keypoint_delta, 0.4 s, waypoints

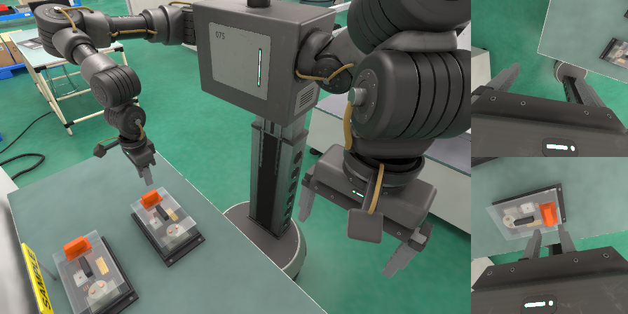R -276 543 545, 0 100 0, -66 0 75, 34. L 141 313 196, 0 100 0, -74 0 68, 110. Base. Camera 719, -1 65 76, 100 2 0

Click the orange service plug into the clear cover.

R529444517500500501500500501 L500500500 B500500500
